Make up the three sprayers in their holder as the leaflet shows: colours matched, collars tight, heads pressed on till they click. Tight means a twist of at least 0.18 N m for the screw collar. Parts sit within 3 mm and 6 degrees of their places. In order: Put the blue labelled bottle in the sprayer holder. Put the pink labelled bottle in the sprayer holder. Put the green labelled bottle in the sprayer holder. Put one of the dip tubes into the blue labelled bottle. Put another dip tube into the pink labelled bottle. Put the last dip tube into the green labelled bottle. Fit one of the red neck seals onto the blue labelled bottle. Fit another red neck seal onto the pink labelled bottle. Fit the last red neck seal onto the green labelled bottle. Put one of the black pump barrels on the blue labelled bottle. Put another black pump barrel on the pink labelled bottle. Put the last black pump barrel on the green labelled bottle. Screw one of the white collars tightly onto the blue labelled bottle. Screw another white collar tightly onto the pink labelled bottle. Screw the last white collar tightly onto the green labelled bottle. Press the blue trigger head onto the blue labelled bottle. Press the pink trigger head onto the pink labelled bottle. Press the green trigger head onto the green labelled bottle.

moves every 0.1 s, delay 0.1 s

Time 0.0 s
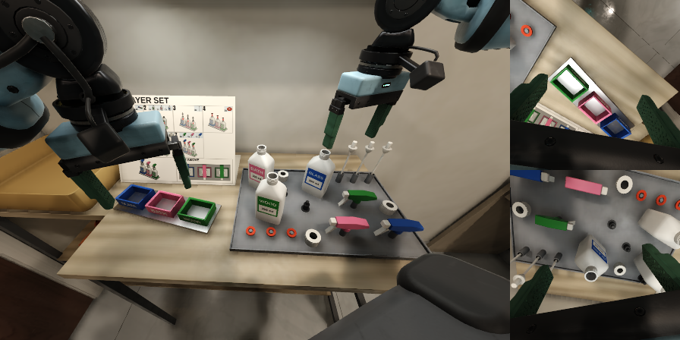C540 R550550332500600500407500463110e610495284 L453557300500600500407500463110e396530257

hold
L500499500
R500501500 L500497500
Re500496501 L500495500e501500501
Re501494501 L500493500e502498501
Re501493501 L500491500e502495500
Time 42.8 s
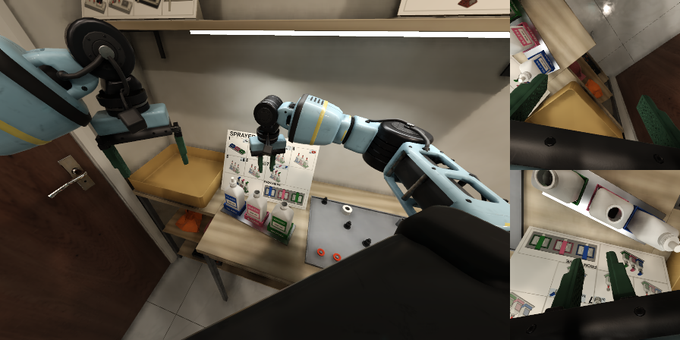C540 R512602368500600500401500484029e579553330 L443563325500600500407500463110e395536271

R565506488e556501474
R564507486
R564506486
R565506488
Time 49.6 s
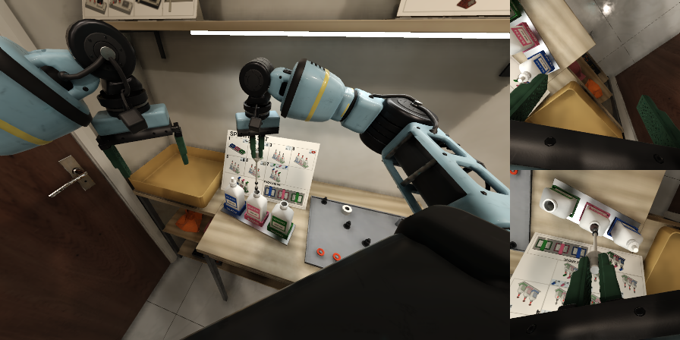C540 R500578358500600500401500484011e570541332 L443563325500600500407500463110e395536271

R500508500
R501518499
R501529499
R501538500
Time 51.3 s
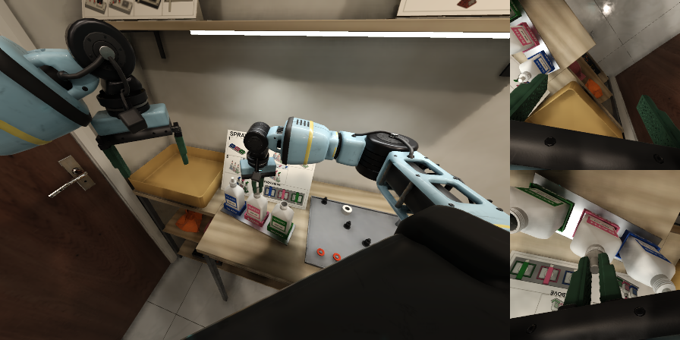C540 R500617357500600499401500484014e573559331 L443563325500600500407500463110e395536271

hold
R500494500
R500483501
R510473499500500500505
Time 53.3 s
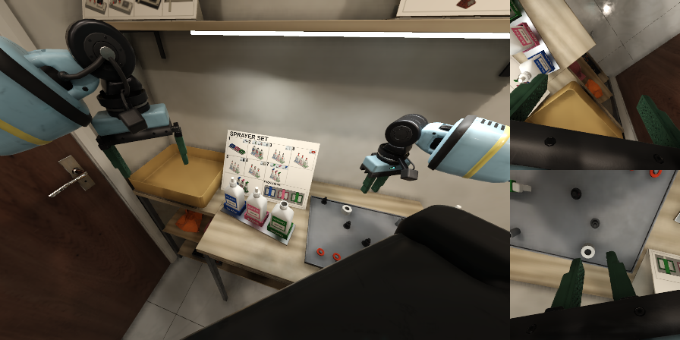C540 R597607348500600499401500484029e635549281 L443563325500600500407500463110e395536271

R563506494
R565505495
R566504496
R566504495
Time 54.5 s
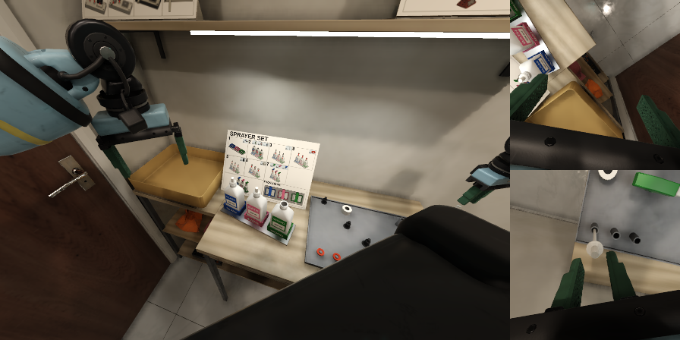C540 R672612341499600500401499484029e638548272 L443563325500600500407500463110e395536271

hold
R500500500
hold
R500504501
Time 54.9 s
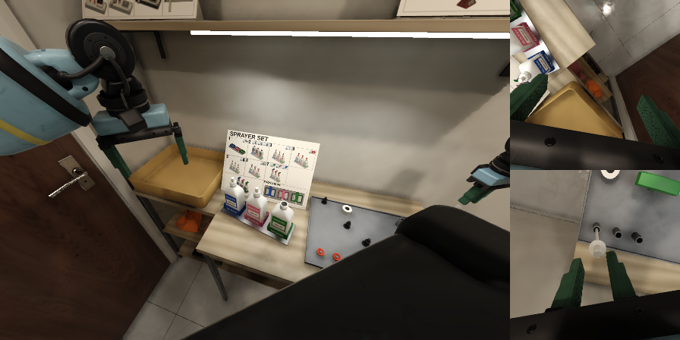C540 R673612341500600500401500484029e638548272 L443563325500600500407500463110e395536271

R498511502
R497516502
R498519501
R499518500
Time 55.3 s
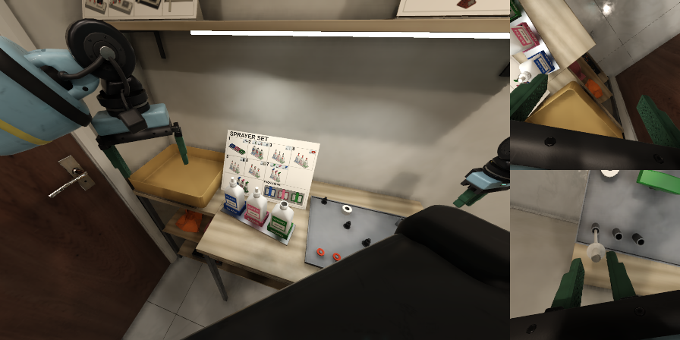C540 R672617341500600500401500484029e638549273 L443563325500600500407500463110e395536271

R499513500
R499507500500500500471
hold
R500501500
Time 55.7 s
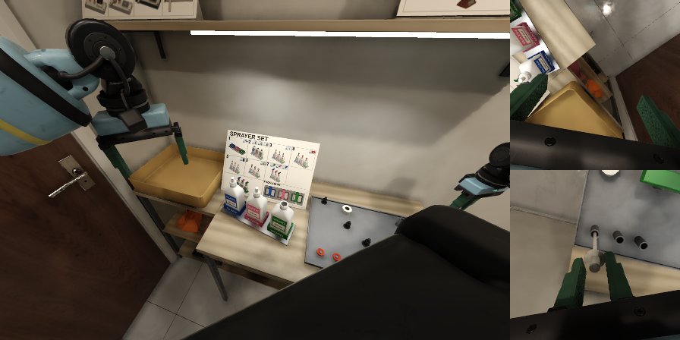C540 R672622341500600500401500484018e638549275 L443563325500600500407500463110e395536271

hold
hold
hold
R500495501
R500485502
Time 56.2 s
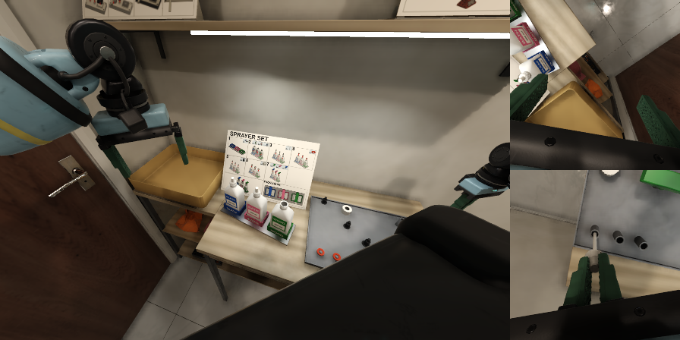C540 R672622341500600500401500484011e638549275 L443563325500600500407500463110e396536271

R500474501
R500467500
R493461499
R481455499e503498487
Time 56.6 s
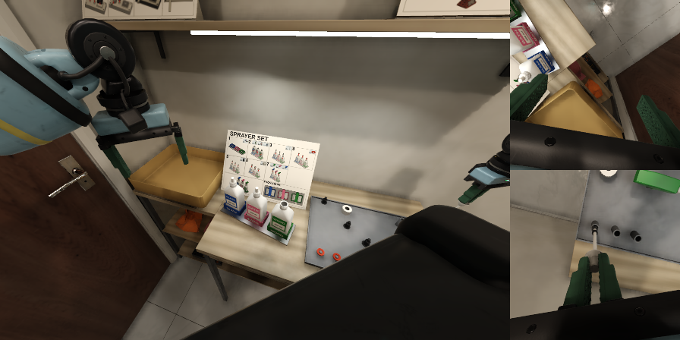C540 R671610342500600500401500484011e638548273 L443563325500600500407500463110e395536271

R466456500
R449466503
R439476504
R436483502
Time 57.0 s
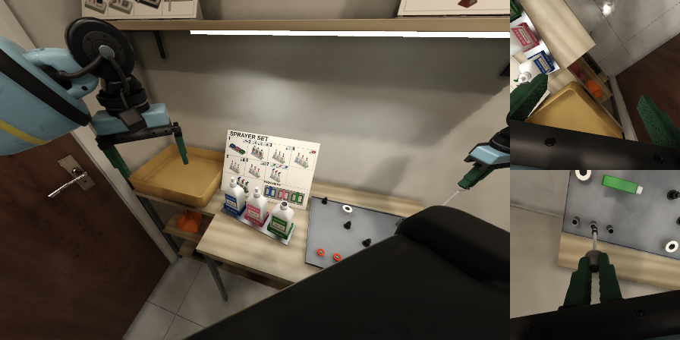C540 R651592342501600500401501484011e640546266 L443563325500600500407500463110e396536271

R436486502
R436487503
R436488503e497503514
R438490501e496504517
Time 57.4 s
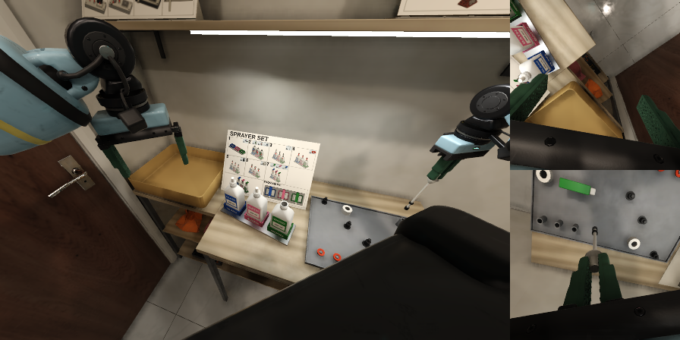C540 R623585343501600500401501484011e639546269 L443563325500600500407500463110e396536271

R439491500e495503519
R438490499
R436487500
R436485501
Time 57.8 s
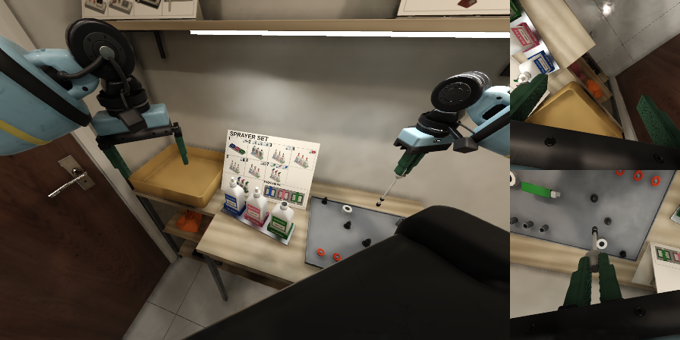C540 R600581343501600500401501484011e637547277 L443563325500600500407500463110e395536271

R436486502
R437490502
R438494502e473497541
R438498501
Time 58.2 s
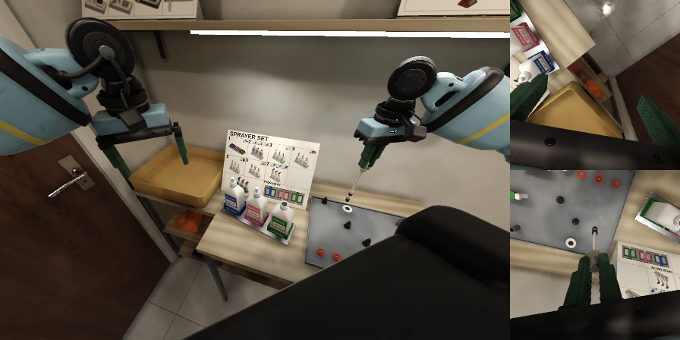C540 R572576344501600500401501484011e628548295 L443563325500600500407500463110e396536271

R437499499
R437502498
R439501499
R441502501e458491531
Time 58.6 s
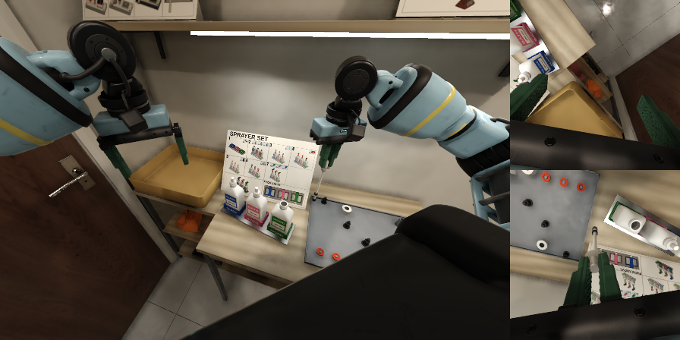C540 R541576344501600500401501484011e608547317 L443564326500600500407500463110e396536272

R449503501e465488523
R464503501
R479503501
hold
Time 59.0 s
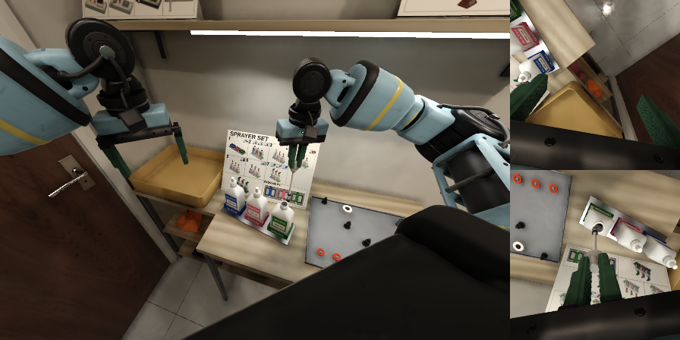C540 R525577344500600500401500484011e597544323 L443563325500600500407500463110e396536271

R499501500
hold
hold
R500507501
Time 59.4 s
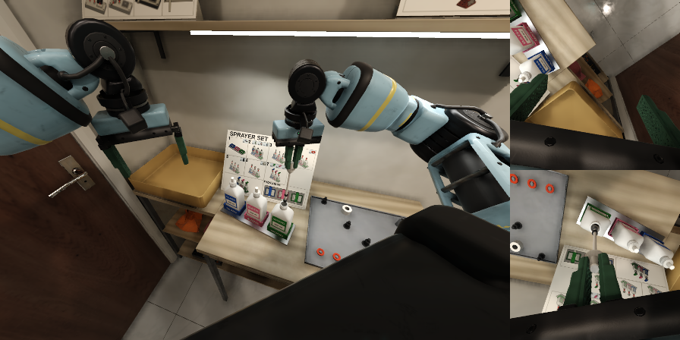C540 R524578344500600500401500484011e595544324 L443563325500600500407500463110e395536271

R499515502
R500521502
R501524500
R501534500
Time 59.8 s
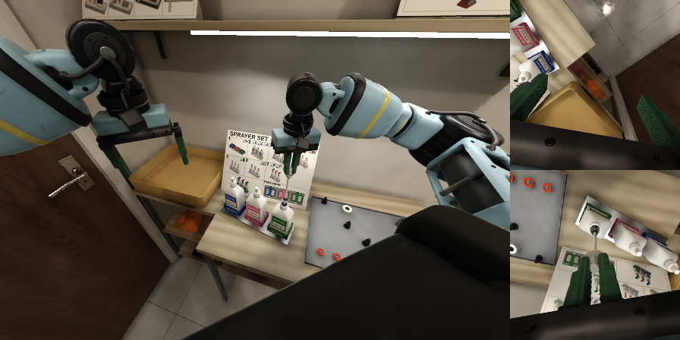C540 R524585345500600500401500484011e595546324 L443563325500600500407500463110e395536271

R500544500
R499548499e504516498
R499545499
R499541499
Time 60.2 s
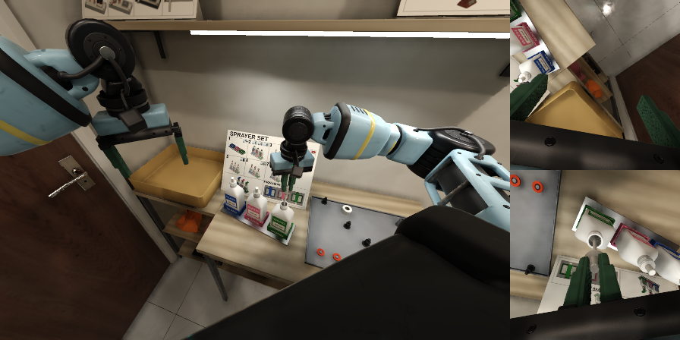C540 R523603344500600499401500484011e597553323 L443563325500600500407500463110e395536271

R498535500
R499525501
R500516501
R500507501
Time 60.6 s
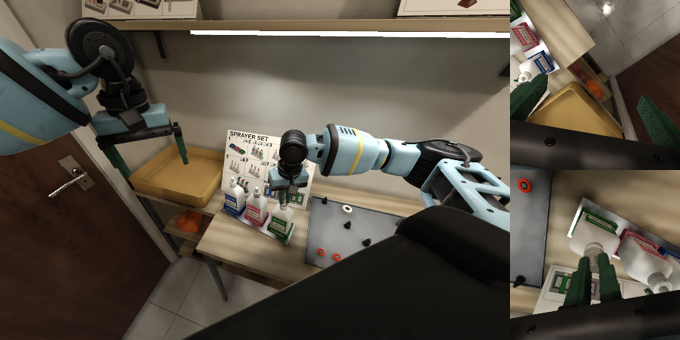C540 R523617344500600500401500484011e597559323 L443563325500600500407500463110e395536271

hold
hold
hold
R500500501
hold
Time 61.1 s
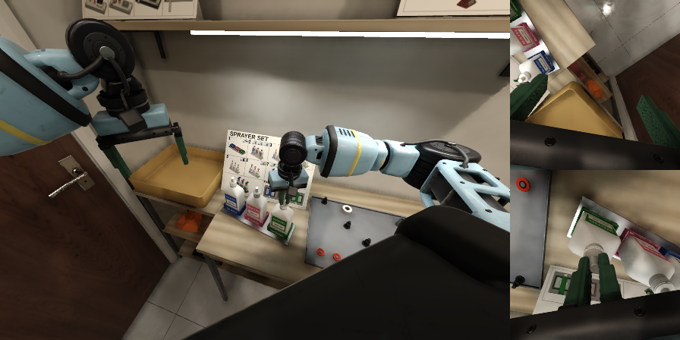C540 R523617345500600500401500484011e597560323 L443563325500600500407500463110e395536271

hold
hold
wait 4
R500500500500500500515
R500500500500500500513
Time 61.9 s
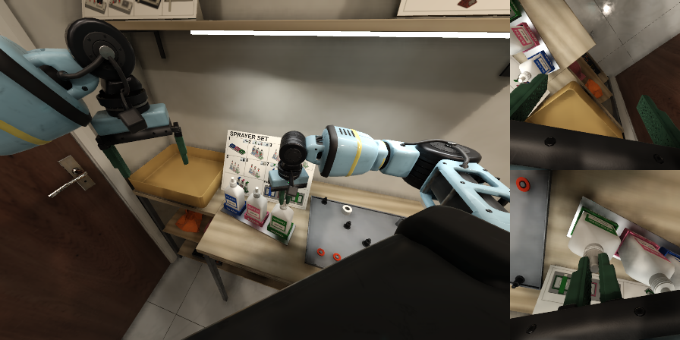C540 R523617345500600500401500484012e597560323 L443563325500600500407500463110e395536271

hold
hold
hold
R500494500
